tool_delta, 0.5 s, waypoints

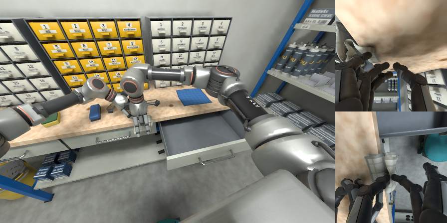R -133 422 402, -3 99 10, 24 10 -97, 0, tips 0 -10 146, 23 78 145, 0 7 145, -23 87 142. L -170 416 490, 65 73 22, -28 -4 96, 7, tips 0 13 145, 23 -51 146, 0 -11 147, -23 -1 143. Base. Camera 1310, 0 66 75, 100 0 0

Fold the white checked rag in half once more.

R500500500500500500499t500513494i500500500m500485494r500502498 L499521502500500500500t500499499i500500501m500500500r500502498 B500500500
